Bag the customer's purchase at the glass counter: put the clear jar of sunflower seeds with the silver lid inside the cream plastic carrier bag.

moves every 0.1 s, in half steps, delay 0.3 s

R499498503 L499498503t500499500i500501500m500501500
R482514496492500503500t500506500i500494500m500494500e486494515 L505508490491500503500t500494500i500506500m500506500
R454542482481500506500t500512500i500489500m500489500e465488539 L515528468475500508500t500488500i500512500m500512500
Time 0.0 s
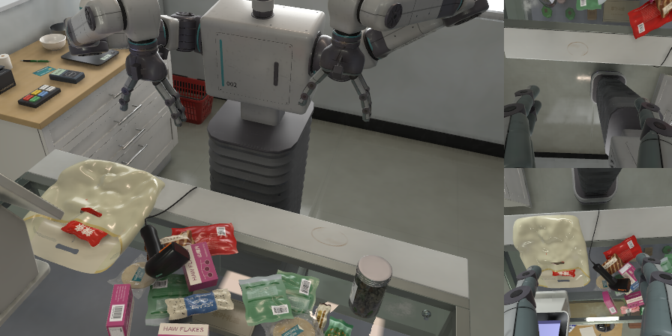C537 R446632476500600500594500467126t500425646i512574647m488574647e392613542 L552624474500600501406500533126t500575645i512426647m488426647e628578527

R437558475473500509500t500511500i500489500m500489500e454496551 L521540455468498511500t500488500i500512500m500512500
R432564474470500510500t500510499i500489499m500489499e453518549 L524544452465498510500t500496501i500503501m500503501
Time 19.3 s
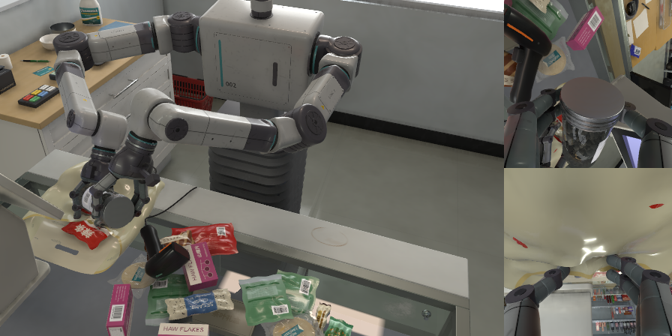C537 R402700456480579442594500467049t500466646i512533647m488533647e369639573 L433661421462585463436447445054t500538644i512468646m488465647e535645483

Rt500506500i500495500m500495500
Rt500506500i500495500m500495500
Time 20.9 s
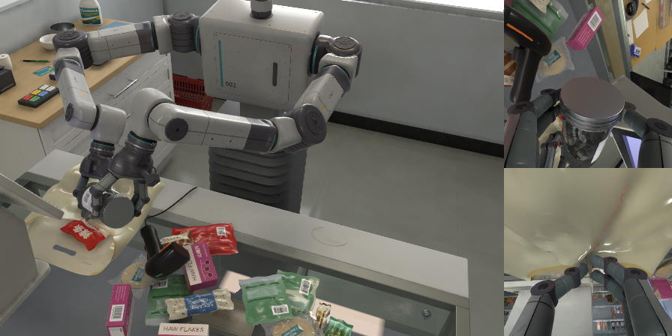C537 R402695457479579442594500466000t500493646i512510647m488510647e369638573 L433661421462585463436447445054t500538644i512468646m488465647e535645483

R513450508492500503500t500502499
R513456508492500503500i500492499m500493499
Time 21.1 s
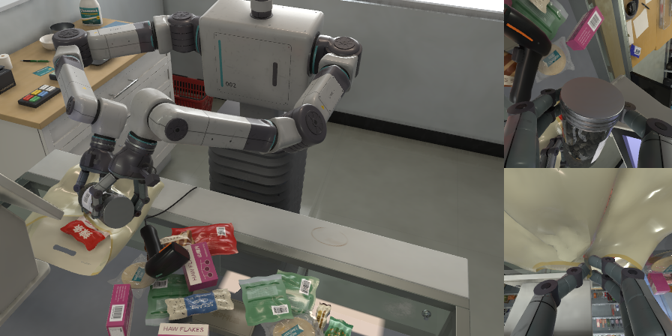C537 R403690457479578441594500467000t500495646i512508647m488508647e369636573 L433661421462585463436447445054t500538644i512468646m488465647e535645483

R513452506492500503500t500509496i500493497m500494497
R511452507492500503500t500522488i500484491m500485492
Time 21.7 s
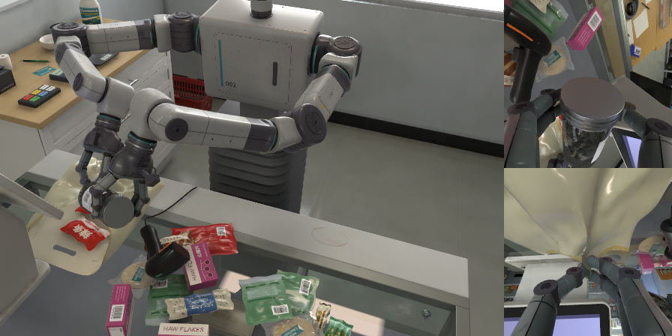C537 R406676459477572434594500466000t500495646i512506648m488505647e368632576 L433661421462585463436447445054t500538644i512468646m488465647e535644483

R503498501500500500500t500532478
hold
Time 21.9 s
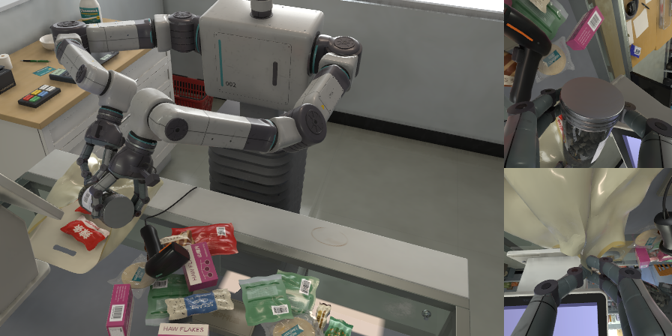C537 R407671460476570432594500467000t500496646i512506647m488504646e368631577 L433661421462585463436447445054t500538644i512468646m488465647e535644483

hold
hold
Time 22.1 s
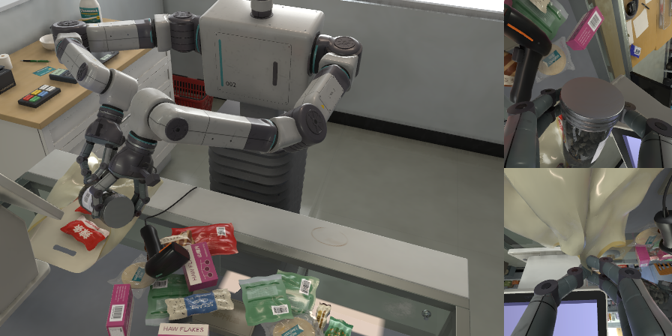C537 R407671460475569432594501466000t500496646i512506647m488504646e368631577 L433661421462585463436447445054t500538644i512468646m488465647e535644483

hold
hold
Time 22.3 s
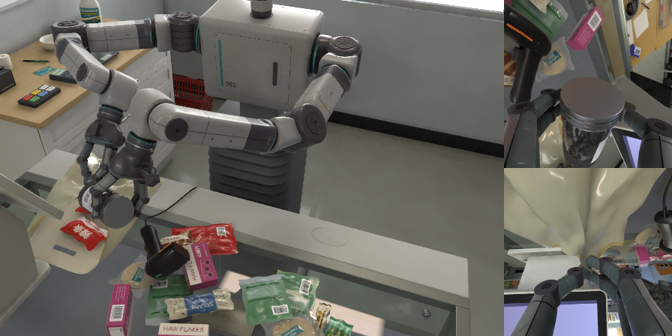C537 R407671460476570432594500466000t500496646i512506647m488504646e368631577 L433661421462585463436447445054t500538644i512468646m488465647e535644483

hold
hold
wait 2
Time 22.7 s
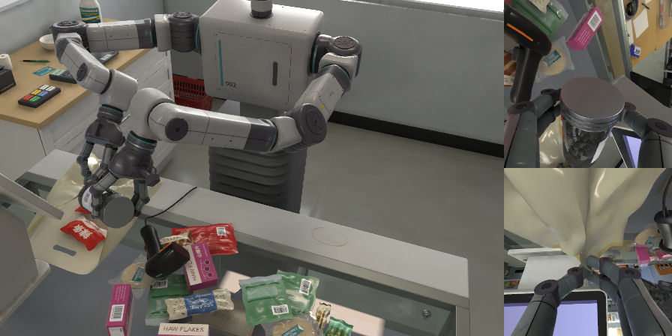C537 R407671460476569432594500466000t500496646i512506647m488504646e368631577 L433661421462585463436447445054t500538644i512468646m488465647e535644483

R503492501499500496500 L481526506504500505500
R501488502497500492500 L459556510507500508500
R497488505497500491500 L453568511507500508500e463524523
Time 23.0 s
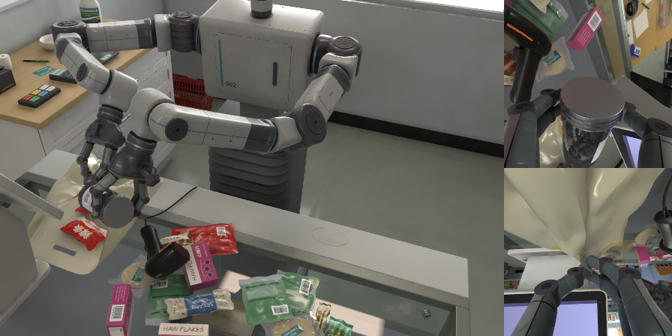C537 R407671460476570432594500466000t500496646i512506647m488504646e368631577 L433661421462585463436447445054t500538644i512468646m488465647e535644483

R496488506497500491500e497496511 L456564513503504509500e470520518
R499488504497500492500 L463562515501512510500e483516512
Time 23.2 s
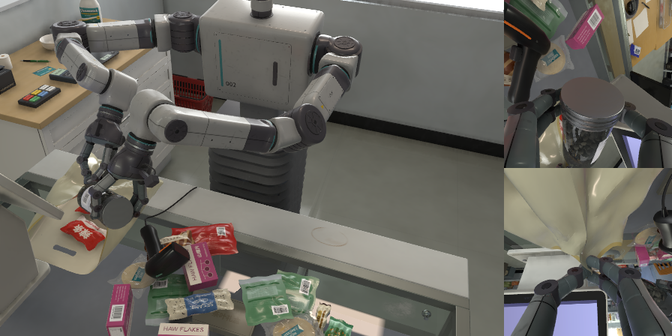C537 R407670460477569432594499466000t500496646i512506647m488504646e368631577 L431663422460584464436446444054t500538644i512468646m488465647e534645484

R501486502496500493500 L473550513499520511500
R503490501495500491500 L477548518501526510500
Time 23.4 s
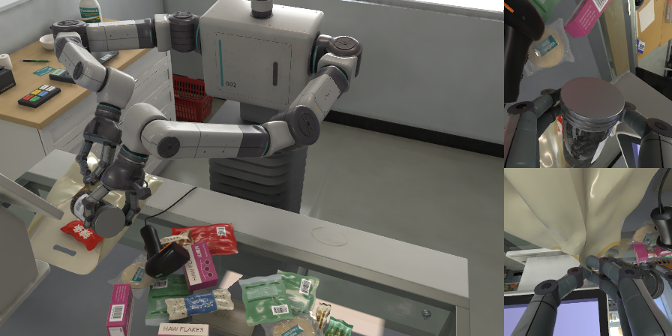C537 R407670460479570431594495466000t500496646i512506647m488504646e367631579 L425671423458584466438446443054t500538644i512468646m488465647e530648486

R501494504497500491500 L479536524501530508500
R501496504497500492500 L480526534504532505500
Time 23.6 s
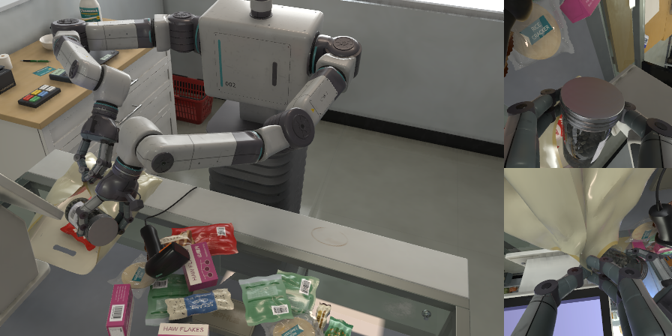C537 R406669460481570431594492466000t500496646i512506647m488504646e367630580 L420678424454583469437445445054t500538644i512468646m488465647e529650487

R502498506497500492500 L484518541505530503500
R504498511497500491500 L486510547506526498500
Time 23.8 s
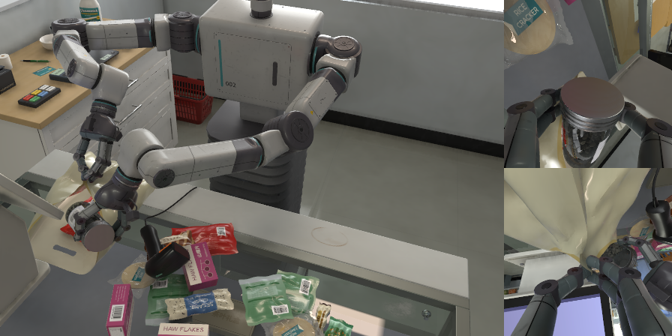C537 R406668460483569429593488466000t500496646i512506647m488504646e367631581 L417684426448581474434443451054t500538644i512468646m488465647e528653488

R503496516497500491500 L491504547509522495500
R504498518497500492500 L492498547509518495500
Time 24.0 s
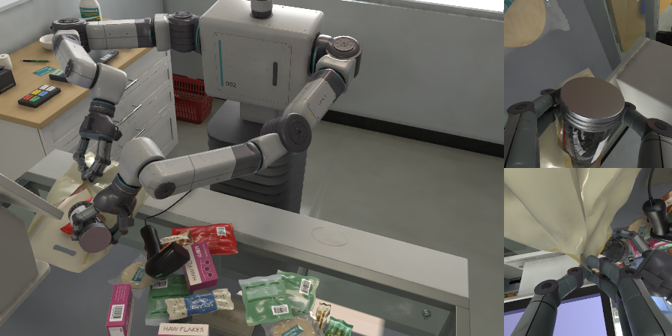C537 R406668460485569429593485467000t500496646i512506647m488504646e366631583 L414688429444581481430442459054t500538644i512468646m488465647e527654490

R504502520497500492500 L493500549506516494500
R504506526497500491500 L496500546506514494500
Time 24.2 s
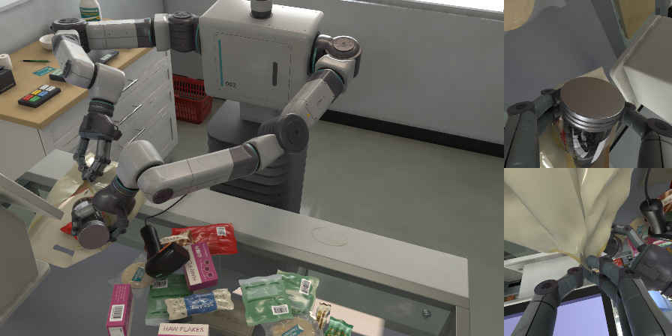C537 R406668461488568428592481467000t500496646i512506647m488504646e366631585 L412690434443582489425443465054t500538644i512468646m488465647e525655491

R504510532495500491500 L496498546506510494500
R504510532495498491500 L496498546504510494500
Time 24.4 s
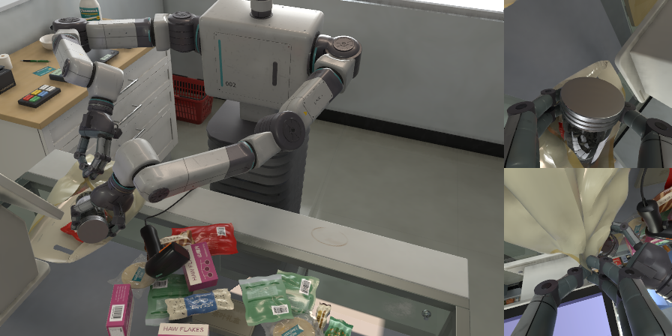C537 R406668463490568427592478467000t500496646i512506647m488504646e365632587 L411690439444583495422446469054t500538644i512468646m488465647e523654492

R506508530497498492500 L498498543504508494500
R505508528 L500500538504506494500
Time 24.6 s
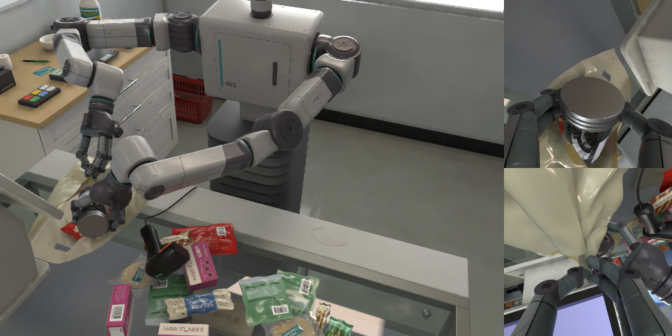C537 R406669465492568427591475467000t500496646i512506647m488504646e365632590 L410691444446584500419449472054t500538644i512468646m488465647e522653493

R506508523499500498500 L499500536504506494500
R505506521 L501500534504504494500
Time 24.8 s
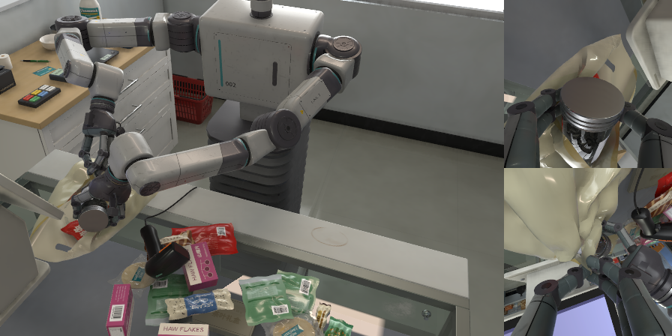C537 R407671469495566425590471468000t500496646i512506647m488504646e364633595 L409691449449586503417451474054t500538644i512468646m488465647e521654494

R503504520 L501498534507504496500
R503502520 L501500534507504496500
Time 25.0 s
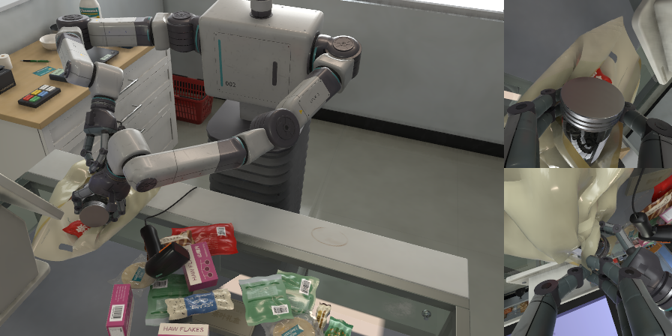C537 R407672472496566425590470468000t500496646i512506647m488504646e364633598 L408692453451587505415453475054t500538644i512468646m488465647e520654494

R502502518 L501500529505504496500
R504500511 L502498518
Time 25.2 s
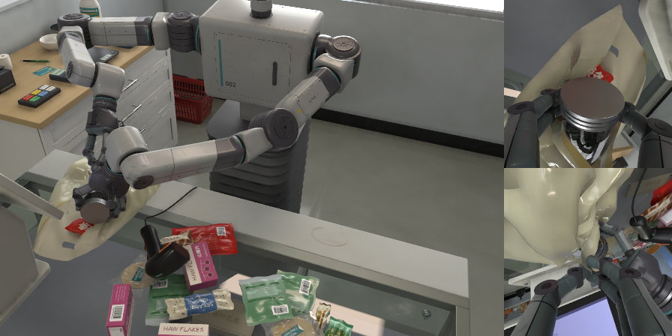C537 R407673474496566425590469468000t500496646i512506647m488504646e364634600 L408692457453588507414456476054t500538644i512468646m488465647e519654495

R504498505
L505496503500500500500
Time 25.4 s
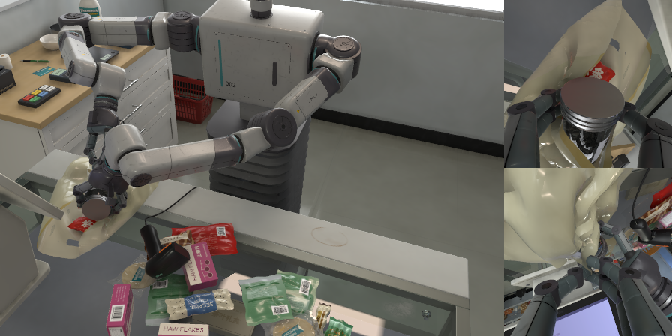C537 R407674476496566425590469468000t500496646i512506647m488504646e364634602 L408693460455588510412458476054t500538644i512468646m488465647e519654496

hold
hold
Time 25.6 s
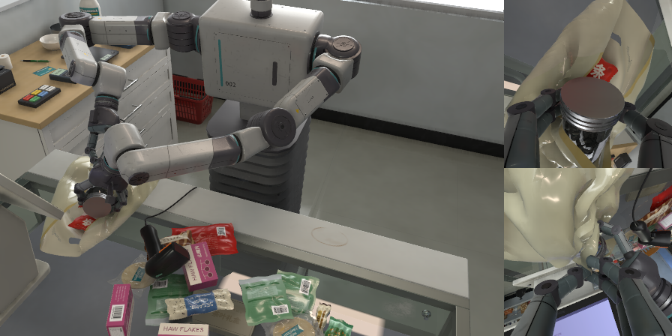C537 R407674478496566425590469468000t500496646i512506647m488504646e364634604 L407693462456589512412459477054t500538644i512468646m488465647e518654496

hold
hold
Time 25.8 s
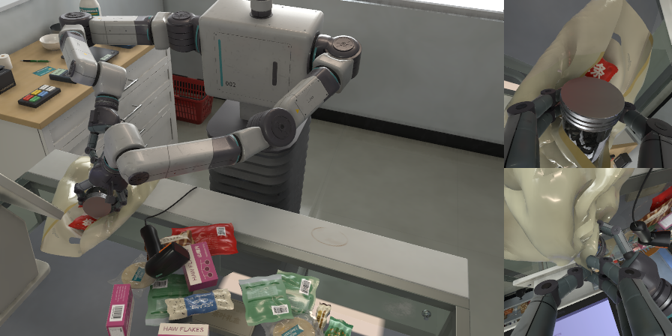C537 R407674478496566425590469468000t500496646i512506647m488504646e364634604 L407693462456589512412459477054t500538644i512468646m488465647e518654496

hold
hold
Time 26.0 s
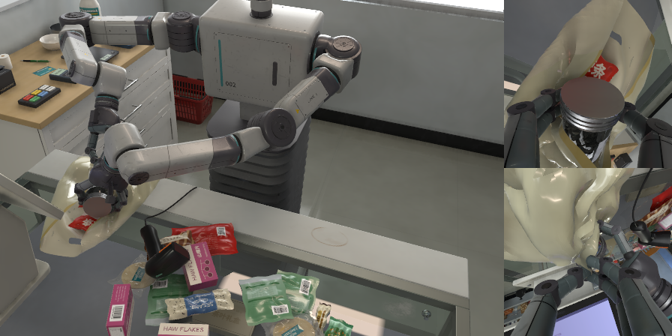C537 R407674478496566425590469468000t500496646i512506647m488504646e364634604 L407693462456589512412459477054t500538644i512468646m488465647e518654496

hold
hold
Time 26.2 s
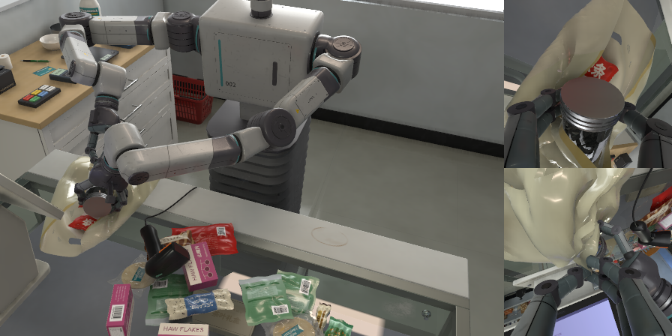C537 R407674478496566425590469468000t500496646i512506647m488504646e364634604 L407693462456589512412459477054t500538644i512468646m488465647e518654496

hold
hold
hold
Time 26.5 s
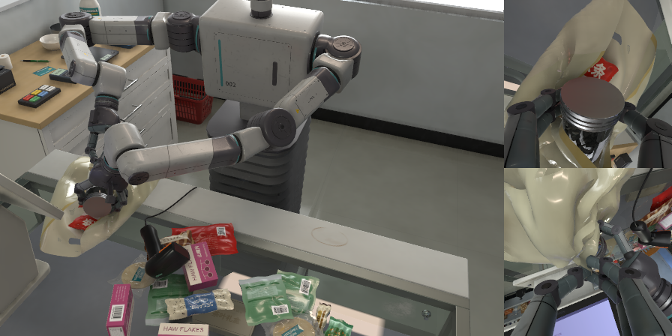C537 R407674478496566425590469468000t500496646i512506647m488504646e364634604 L407693462456589512412459477054t500538644i512468646m488465647e518654496

hold
hold
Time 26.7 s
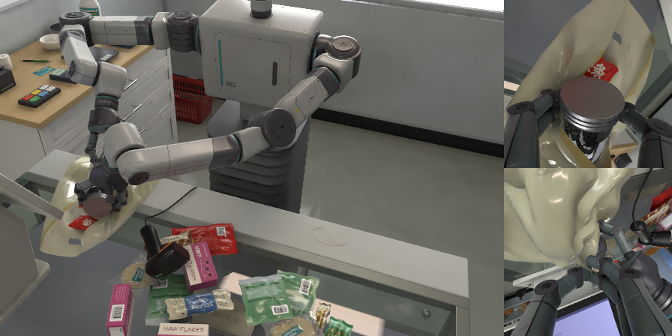C537 R407674478496566425590469468000t500496646i512506647m488504646e364634604 L407693462456589512412459477054t500538644i512468646m488465647e518654496

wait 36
Lt500477496i500518496m500520496
Lt500497501i500498500m500501500
Lt500511501i500484500m500487500
Lt500513501i500481500m500484500
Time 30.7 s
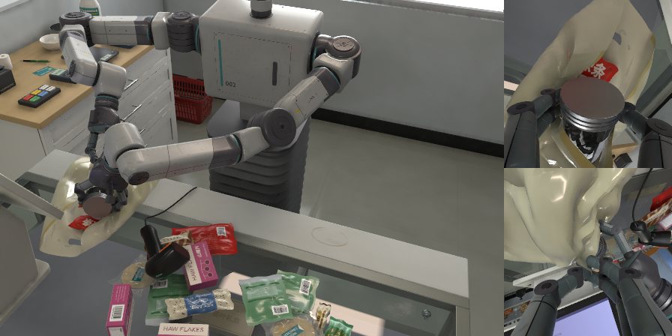C537 R407674478496566425590469468000t500496646i512506647m488504646e364634604 L407693462456589512412459477054t500538644i512468646m488465647e518654496

Lt500514500i500482499m500484499
Lt500506500i500492500m500492499
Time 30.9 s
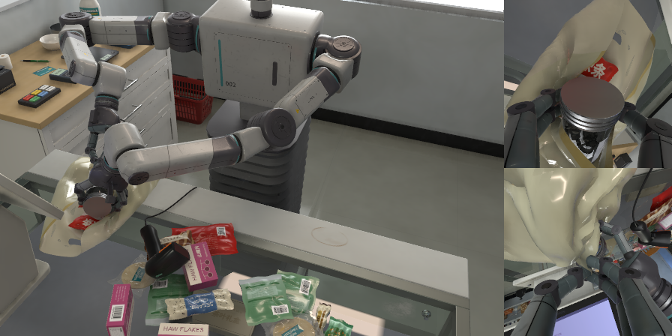C537 R407674478496566425590469468000t500496646i512506647m488504646e364634604 L407693462456589512412459477056t500539645i512467647m488464647e518654496

Li500499500m500498500
Lt500499500m500501500
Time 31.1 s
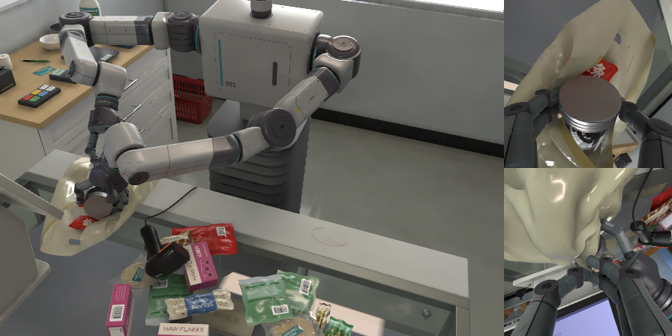C537 R407674478496566425590469468000t500496646i512506647m488504646e364634604 L407693462456589512412459477072t500546646i512457647m488456647e518654496

hold
hold
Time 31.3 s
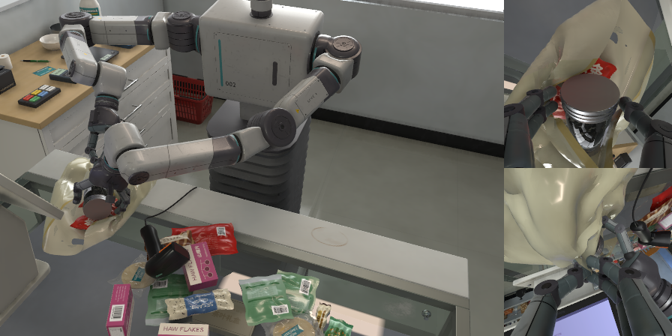C537 R407674478496566425590469468000t500496646i512506647m488504646e364634604 L407693462456589512412459477086t500552646i512449646m488449647e518654496

hold
L506494500
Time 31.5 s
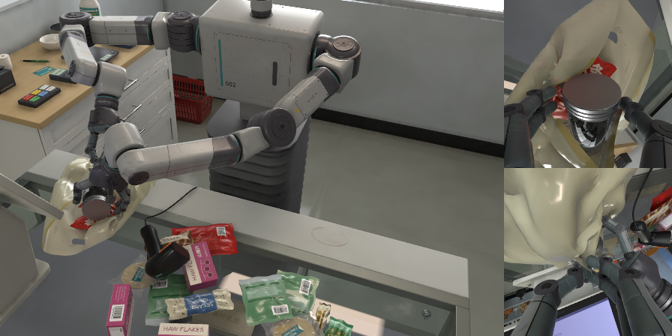C537 R407674478496566425590469468000t500496646i512506647m488504646e364634604 L407693462456589512412459477085t500552646i512449647m488449647e518654496

L513480489
L523464480
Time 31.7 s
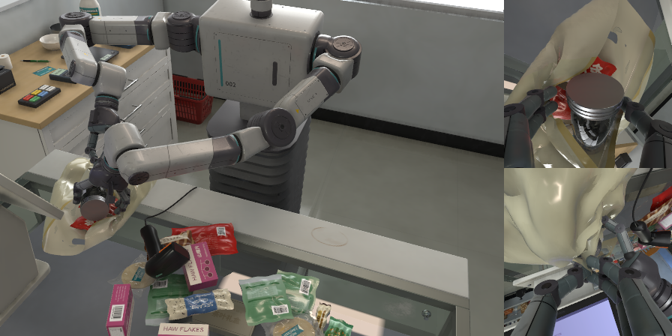C537 R407674478496566425590469468000t500496646i512506647m488504646e364634604 L407693462456589512412459477084t500551646i512450647m488450647e518654496

L532454475498500501500
L536450475496498501500
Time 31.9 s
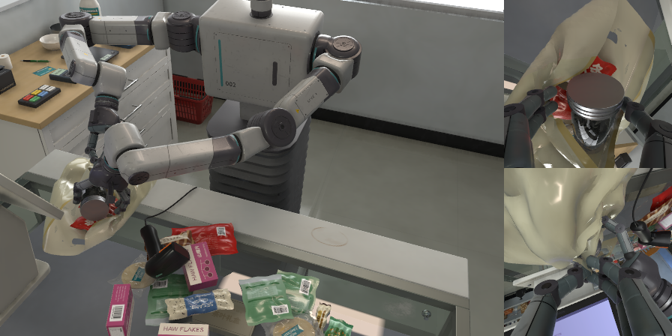C537 R407674478496566425590469468000t500496646i512506647m488504646e364634604 L408693462456589512412459477084t500551646i512450647m488450647e518654496

L539446477494496502500e524500484
R502494499501500502500 L541444478492494503500
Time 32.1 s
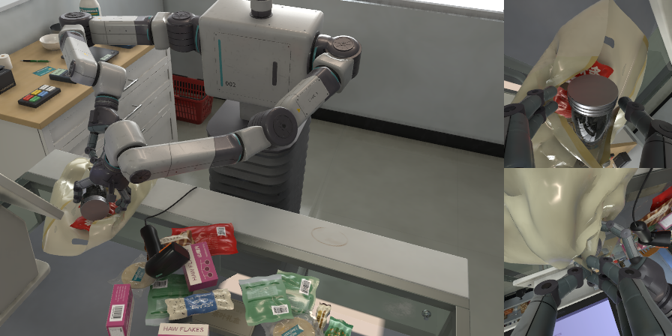C537 R407674478496566425590469468000t500496646i512506647m488504646e364634604 L410689460456589512412459477084t500551646i512450647m488450647e519653494

R500488481503500508500 L547442478493492504500
R501480460506500511500 L552438478491492505500
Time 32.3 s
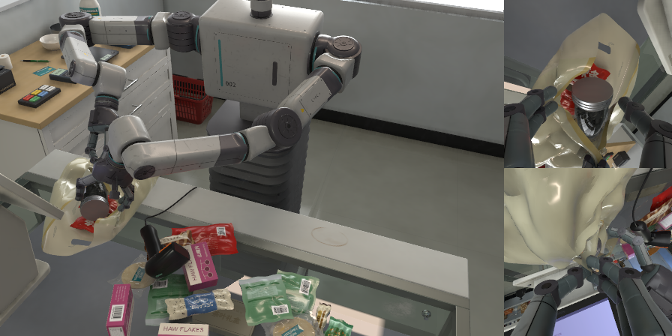C537 R407674478496566425590469468000t500496646i512506647m488504646e364634604 L413684457455589510412458477084t500551646i512450647m488450647e522652492

R504478450507500515500e506490429 L562436477491490505500
R502478451507500515500 L566438478491492505500
